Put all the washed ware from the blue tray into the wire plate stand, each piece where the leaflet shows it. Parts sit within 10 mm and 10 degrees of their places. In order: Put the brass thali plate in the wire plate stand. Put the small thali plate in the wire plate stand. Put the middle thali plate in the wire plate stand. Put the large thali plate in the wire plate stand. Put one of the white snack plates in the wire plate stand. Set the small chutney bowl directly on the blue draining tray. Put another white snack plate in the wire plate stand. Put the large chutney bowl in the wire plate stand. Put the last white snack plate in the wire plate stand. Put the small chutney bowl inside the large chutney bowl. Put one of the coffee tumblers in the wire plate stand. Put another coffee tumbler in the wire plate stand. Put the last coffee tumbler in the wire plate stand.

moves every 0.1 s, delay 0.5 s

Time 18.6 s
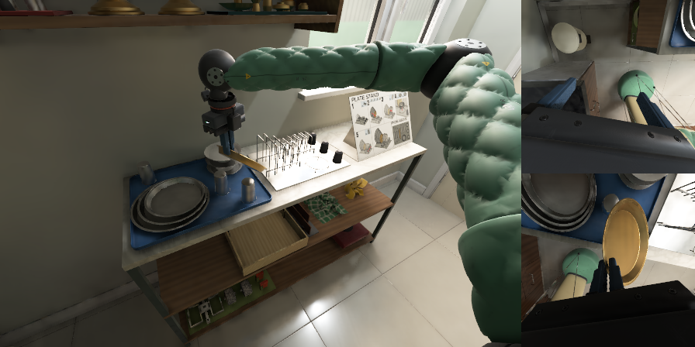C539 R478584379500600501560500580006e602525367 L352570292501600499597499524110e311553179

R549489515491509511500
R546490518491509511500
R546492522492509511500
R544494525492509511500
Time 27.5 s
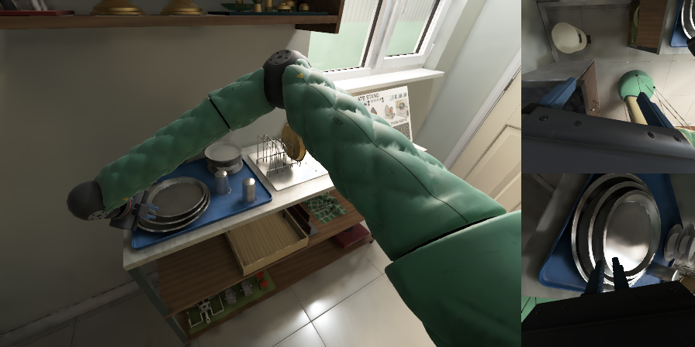C539 R413630361514582555518443580016e515530368 L353570292501600499597499524110e312553180

R503511505
R503513507
R503512507
R503511507
R503508506
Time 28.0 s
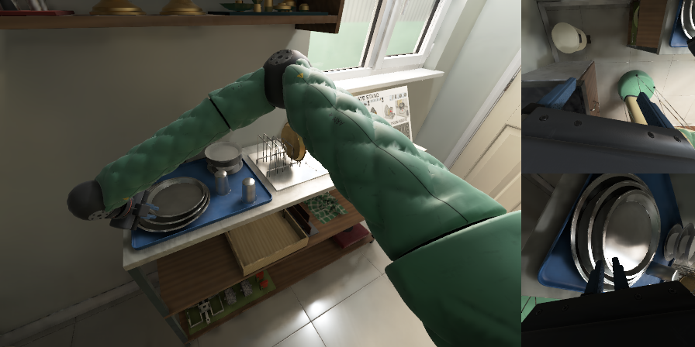C539 R413630361514582555518443580016e516530368 L353570292501600499597499524110e312553180

R502504503
hold
hold
R502498499501500500484
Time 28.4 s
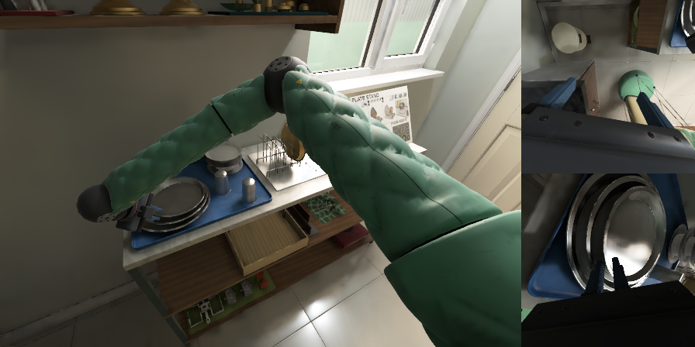C539 R414636364514582555518443580016e516534368 L353570292501600499597499524110e312553180

hold
R501499499
hold
R501498499
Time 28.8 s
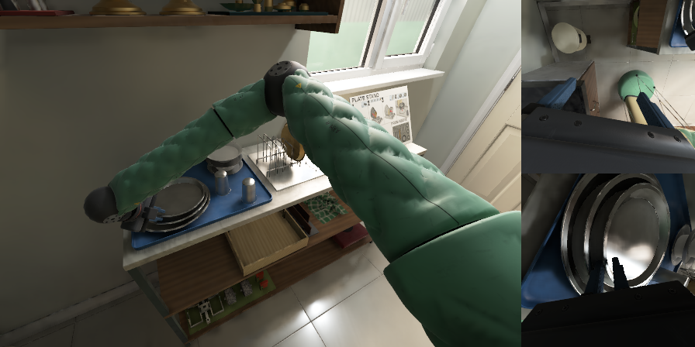C539 R415639365514582555518443580016e516535369 L353570292501600499597499524110e312553180

R501492499
R501485499
R501478499
R500474499
R501473499
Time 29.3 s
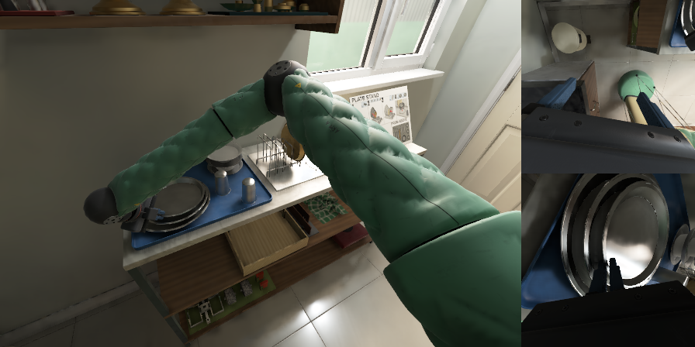C539 R415639365514582556518442579007e516535369 L353570292501600499597499524110e311553180

R502476499
R501480499
R501484498
R501491498
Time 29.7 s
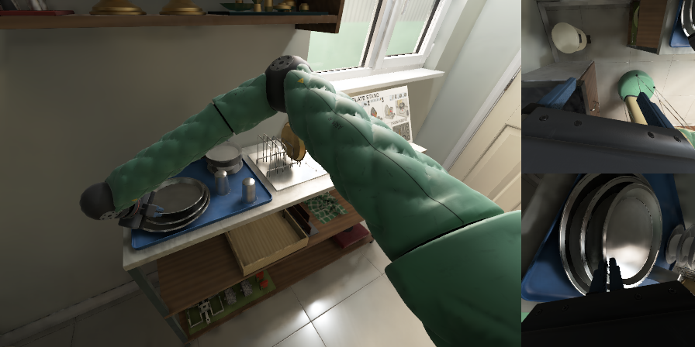C539 R415635365514582556518442580006e517532368 L353570292501600499597499524110e312553180

hold
hold
R504488500500500501500
R507477501499501501500e507488499
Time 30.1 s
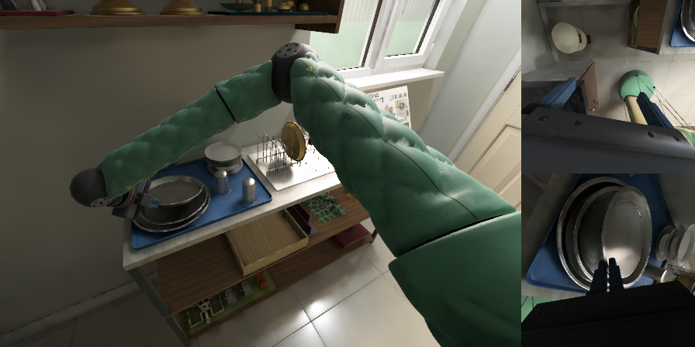C539 R415624365514582555518443580005e519527368 L353570292501600499597499524110e311553180

R514466504497503501500
R521462506494504501500
R526459507492506503500
R530457508491507503500
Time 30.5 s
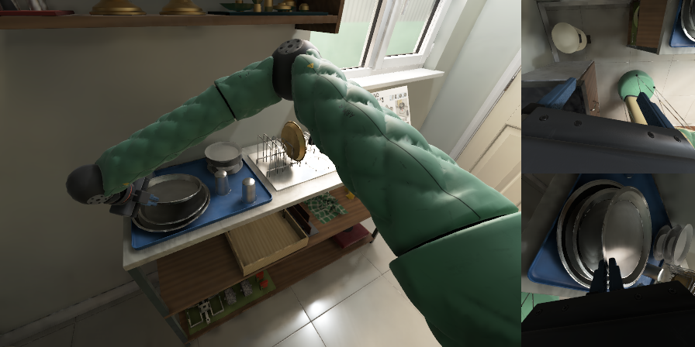C539 R415622365514582556518443580005e520526368 L353570292501600499597499524110e312553180

R534459509490508504500
R537464509489508504500
R541469509489508504500
R544472509488509505500
